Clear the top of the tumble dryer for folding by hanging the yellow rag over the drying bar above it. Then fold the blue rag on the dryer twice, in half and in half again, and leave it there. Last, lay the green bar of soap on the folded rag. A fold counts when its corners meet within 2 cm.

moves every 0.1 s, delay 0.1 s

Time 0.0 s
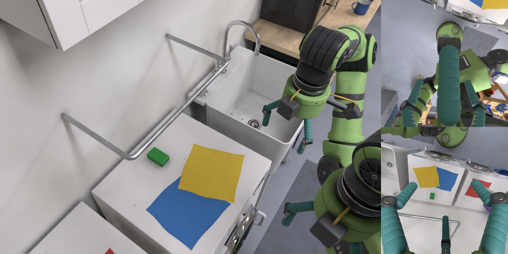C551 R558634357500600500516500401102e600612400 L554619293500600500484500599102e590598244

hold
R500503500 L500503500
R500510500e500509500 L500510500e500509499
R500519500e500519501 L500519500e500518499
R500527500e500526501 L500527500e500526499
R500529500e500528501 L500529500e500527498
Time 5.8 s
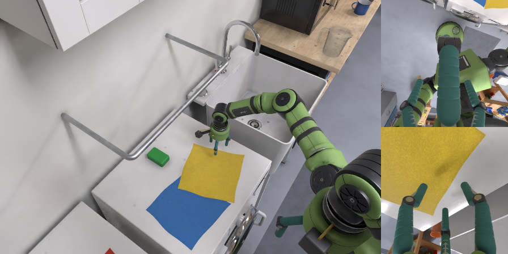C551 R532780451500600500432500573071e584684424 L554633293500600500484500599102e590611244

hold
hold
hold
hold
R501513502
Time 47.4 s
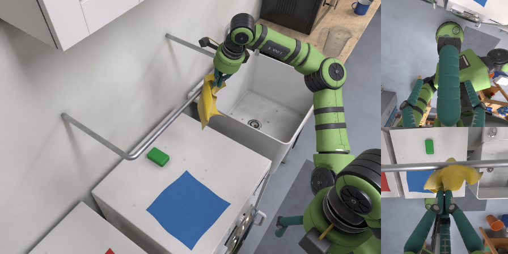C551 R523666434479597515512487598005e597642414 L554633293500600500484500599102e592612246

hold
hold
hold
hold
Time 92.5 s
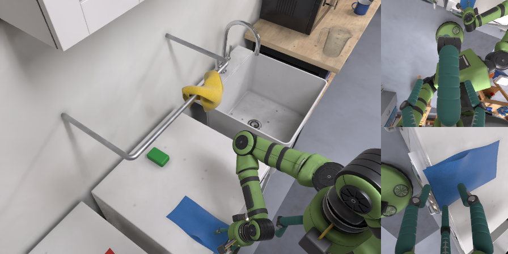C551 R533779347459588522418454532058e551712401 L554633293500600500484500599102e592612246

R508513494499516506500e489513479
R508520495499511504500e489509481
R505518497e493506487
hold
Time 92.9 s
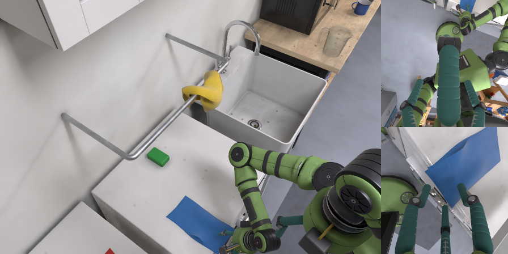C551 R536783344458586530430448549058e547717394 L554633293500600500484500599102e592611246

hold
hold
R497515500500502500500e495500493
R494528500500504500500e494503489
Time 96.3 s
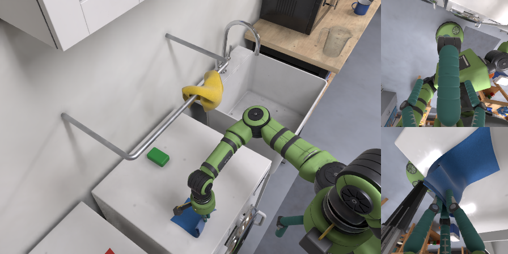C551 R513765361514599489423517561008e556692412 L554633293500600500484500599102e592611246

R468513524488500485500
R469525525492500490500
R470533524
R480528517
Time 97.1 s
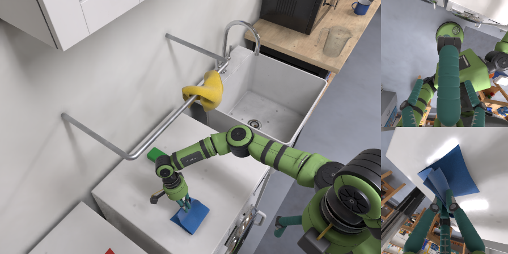C551 R497775374533591474428542556008e543700399 L554633293500600500484500599102e592612246

hold
hold
R497507502499500499500
R495513505499500498500
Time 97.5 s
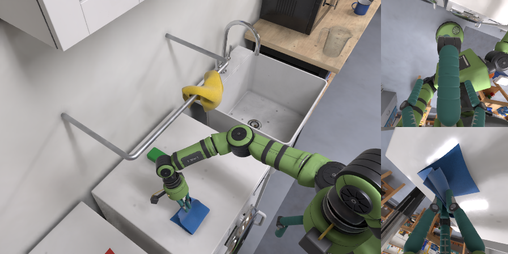C551 R497775374532591474428542556008e543700399 L554633293500600500484500599102e592612246

R493518506498500497500
R492519507
R491519507499499498500
R493518507499499498528
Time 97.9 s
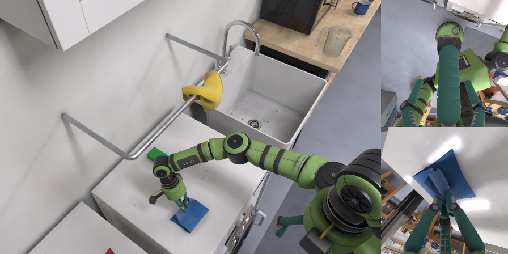C551 R495780376535589472430545555008e540704393 L554633293500600500484500599102e592612246

R495510504
R499503502500500499540
R500497501500500500540
R499493502501500501540
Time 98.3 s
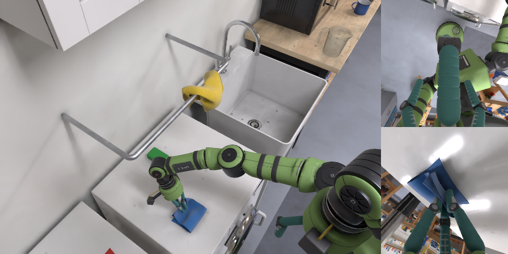C551 R493784378537588471430547554012e536708384 L554633293500600500484500599102e592611246

R494483505504500505540
R490473507508500510520
R487464510511500514500
R486459511512500517500e520464539
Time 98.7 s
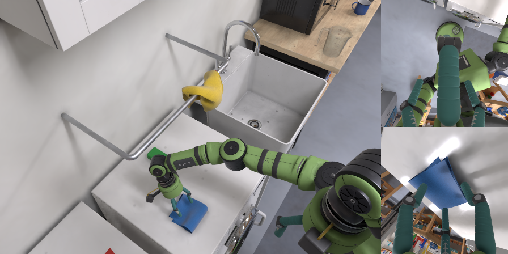C551 R491780379533591475428541556071e538703391 L554633293500600500484500599102e592612246

R488464510510500514500
R493477506506500509500
hold
hold
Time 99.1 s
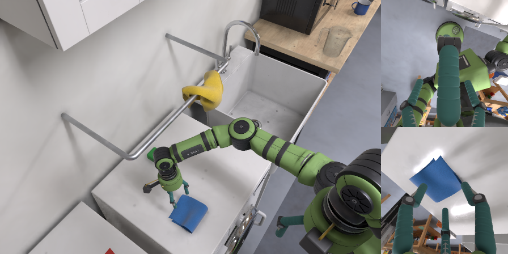C551 R487767382516598487423521560071e544693401 L554633293500600500484500599102e591612246

hold
hold
R505503496501508500500
R510506493503516501497
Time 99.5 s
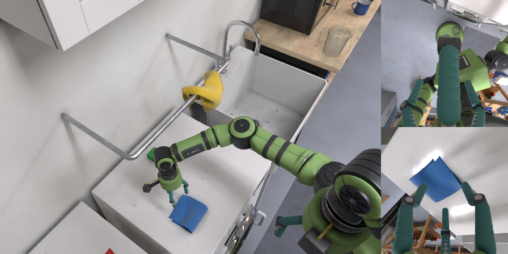C551 R487767383516598487422520560071e544693402 L554633293500600500484500599102e591612246

R514509491504522502500
R515509491505523502500
R515509491504523502500
R515509491504523502500
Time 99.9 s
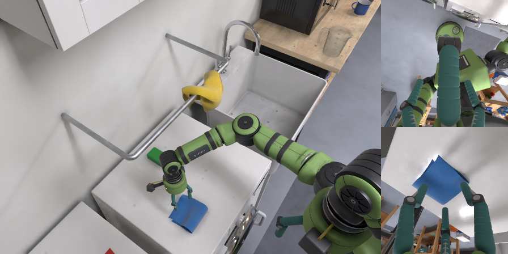C551 R491770380511599489437516576068e548693406 L554633293500600500484500599102e591612246

R515509491504523502500
R515509490504523502496
R515509490504523502500
R515509491504523502496
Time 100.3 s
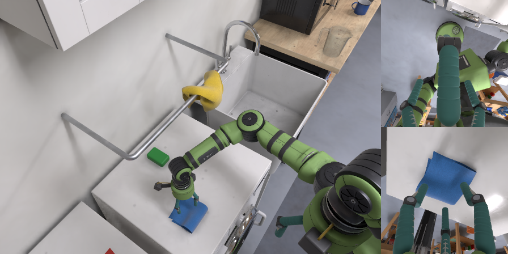C551 R496773376506599492460510591067e552693409 L554633293500600500484500599102e591612246

R515509491504523501500
R516509491504523501500
R515509491504524501500
R515510492504523502500
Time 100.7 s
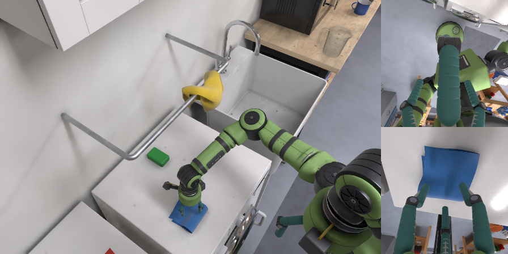C551 R501776373502600496487505599063e555693411 L554633293500600500484500599102e591612246

R513514491503517502500
R513518491502510501500
R512520491
R512519492
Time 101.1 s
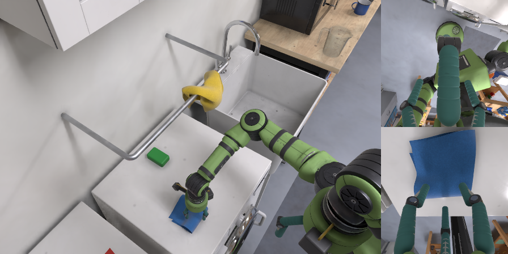C551 R506781370499600500509500600063e556695411 L554633293500600500484500599102e591612246

R512516492
R513513491
R514509490500500500497
R514507490500500500508e499500499
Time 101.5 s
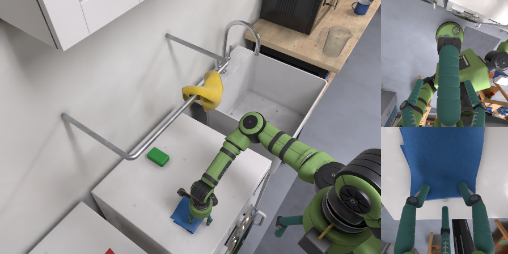C551 R511787367499600500510500599063e555697411 L554633293500600500484500599102e592612246

R510505492
R505501496
R502489499
R500476501
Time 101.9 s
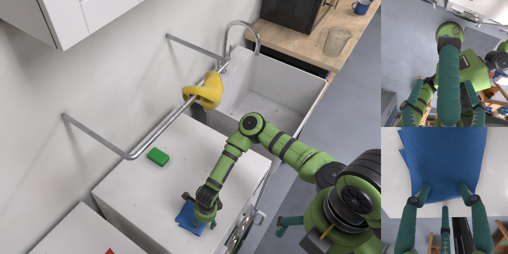C551 R514788365499600501510499599062e555697410 L554633293500600500484500599102e592611246

R495470503498496499500
R491472506498491499503
R486480509497485499500
R482486511496481498500
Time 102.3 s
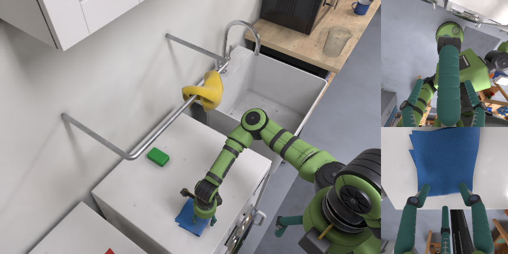C551 R513779365500600499506501600064e557694412 L554633293500600500484500599102e592611246

R480490513496479498500
R479492513496478498500
R479492513496478498500
R479492513496478498503
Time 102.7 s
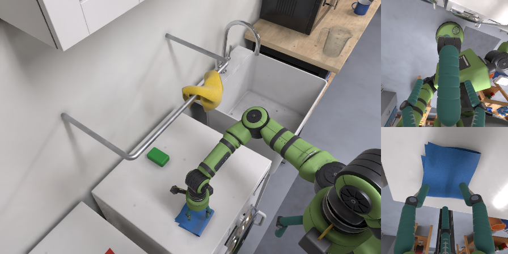C551 R507775370503600495482506598064e557692412 L554633293500600500484500599102e592611246

R480492513496478499500
R480492513496478499505
R479492514496478499500
R479492514496478498506
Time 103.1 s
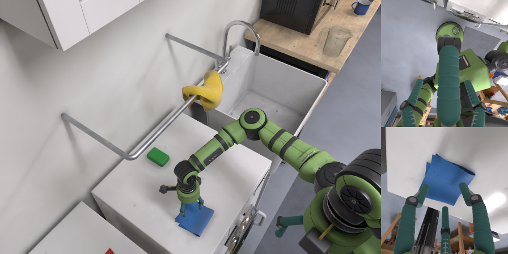C551 R500772374507599491457511590064e554692410 L554633293500600500484500599102e592611246

R479492514496478498500
R479492513496478498500
R479492514496478499500
R481493513497479499500
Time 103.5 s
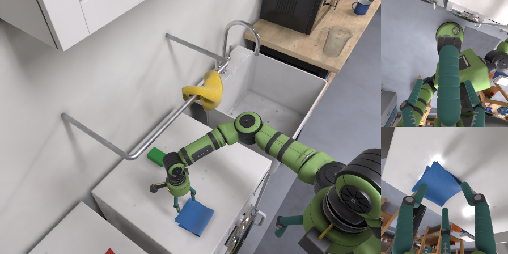C551 R492769379512598488435517574070e549693406 L554633293500600500484500599102e592611246

R487495509498485499500
hold
hold
hold
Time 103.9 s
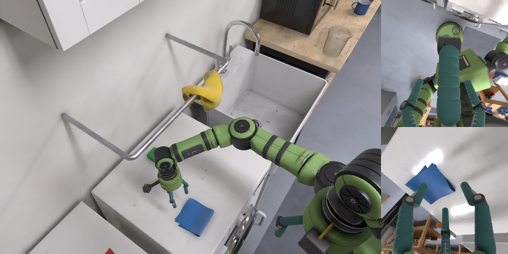C551 R487767382516598487422521559070e544694401 L554633293500600500484500599102e592611246

hold
R508503495502508501500
R516506490503515502497
R523509485504521503500e519494520
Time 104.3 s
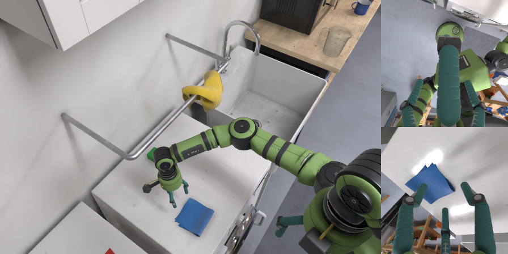C551 R487767382516598488423520561070e545693402 L554633293500600500484500599102e592611246

R525509484504522503500
R525508483504522503500
R525508484504522502500
R525509484504522502500
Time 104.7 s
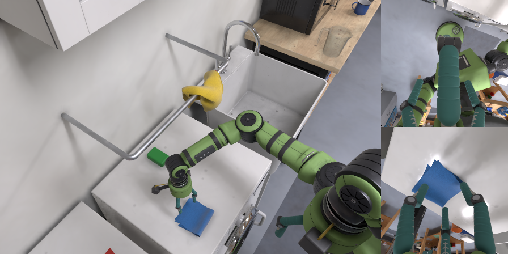C551 R496771377509599490441514579067e551692408 L554633293500600500484500599102e591612246

R524509484504522502496
R524509484504522502500
R524509484504522502497
R525510484504522502500
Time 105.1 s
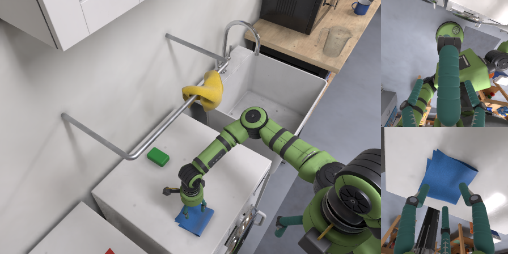C551 R504774371504600494464507593063e556692412 L554633293500600500484500599102e591612246

R525510484504521502500
R523511486504519502500
R520513487503514501500
R517515490502509500500
